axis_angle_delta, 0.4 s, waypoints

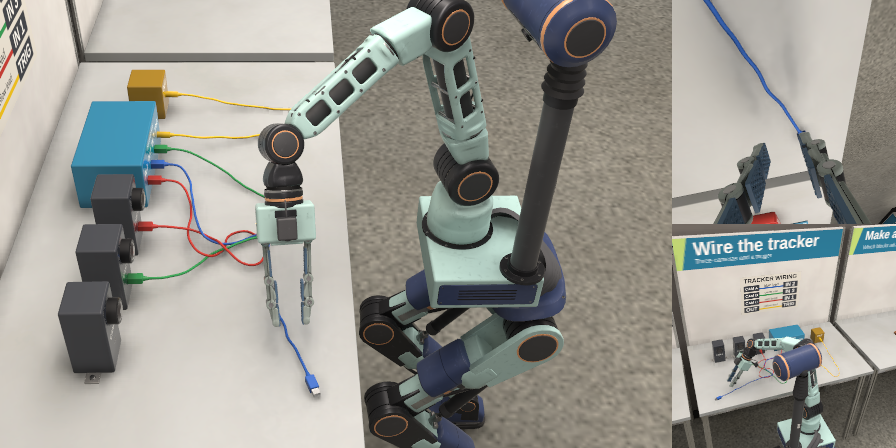R 380 366 949, -5 53 -84, -100 -9 0, 36. Base. Camera 365 1360 1988, -4 -76 -65, -100 4 2

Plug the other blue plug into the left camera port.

position: -3.1 6.6 -1.8; rotation: 0.05 0.02 1.00 11.8; gripper: 3.5
base: 0.0 0.0 0.0
